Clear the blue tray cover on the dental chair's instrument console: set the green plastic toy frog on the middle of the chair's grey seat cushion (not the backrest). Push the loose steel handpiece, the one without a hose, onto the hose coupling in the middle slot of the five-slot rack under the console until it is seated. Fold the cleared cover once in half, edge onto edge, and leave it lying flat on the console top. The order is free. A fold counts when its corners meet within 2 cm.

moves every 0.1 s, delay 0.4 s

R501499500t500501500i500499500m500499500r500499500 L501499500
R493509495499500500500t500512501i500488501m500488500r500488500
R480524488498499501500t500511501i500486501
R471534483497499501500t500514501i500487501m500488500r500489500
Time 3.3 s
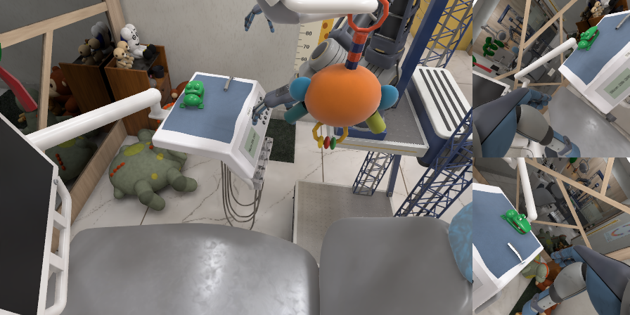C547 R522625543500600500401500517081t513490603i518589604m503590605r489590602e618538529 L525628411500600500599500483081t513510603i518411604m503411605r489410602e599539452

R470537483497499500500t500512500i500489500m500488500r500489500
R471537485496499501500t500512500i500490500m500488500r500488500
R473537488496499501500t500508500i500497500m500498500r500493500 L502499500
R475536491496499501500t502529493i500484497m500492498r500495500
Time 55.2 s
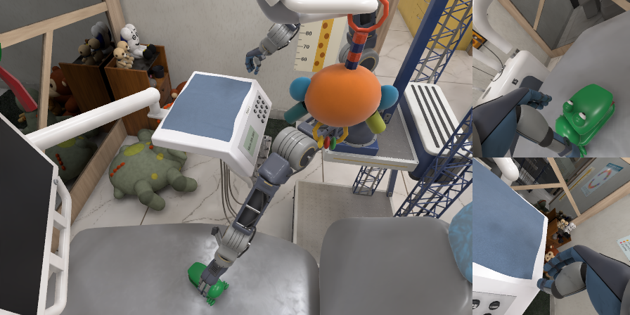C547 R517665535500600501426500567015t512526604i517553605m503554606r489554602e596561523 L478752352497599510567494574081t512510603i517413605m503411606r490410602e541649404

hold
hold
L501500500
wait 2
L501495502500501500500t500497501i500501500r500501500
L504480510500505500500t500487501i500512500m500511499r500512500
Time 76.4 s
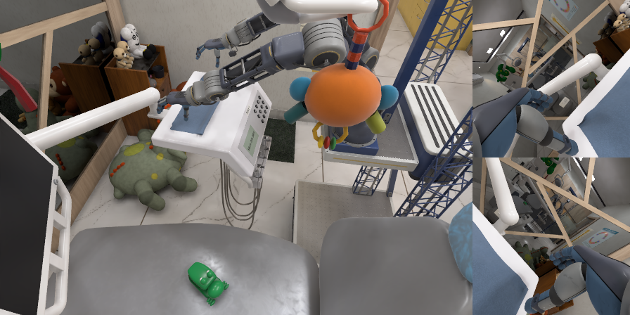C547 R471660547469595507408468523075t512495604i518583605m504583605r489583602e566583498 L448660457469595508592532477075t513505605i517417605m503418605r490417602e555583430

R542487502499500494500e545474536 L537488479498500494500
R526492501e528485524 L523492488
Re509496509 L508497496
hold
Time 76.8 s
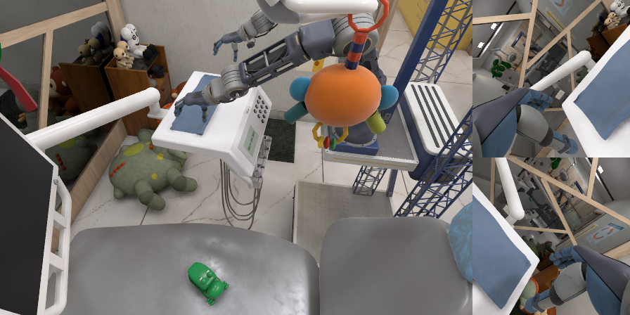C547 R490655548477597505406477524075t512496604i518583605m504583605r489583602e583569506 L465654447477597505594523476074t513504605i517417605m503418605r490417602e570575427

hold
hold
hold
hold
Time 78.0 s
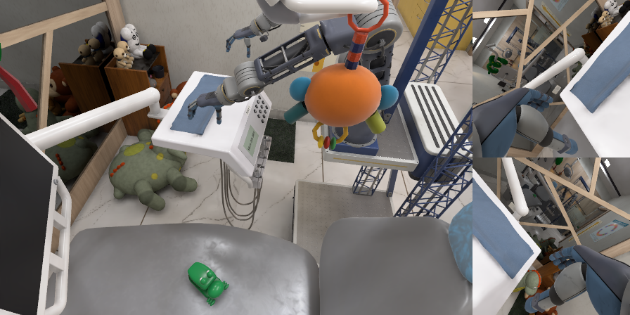C547 R502651549483598505405482524075t512496604i518583605m504583605r489583602e595562517 L475651441483598504595518476074t513504605i517417605m503418605r490417602e578571426

done
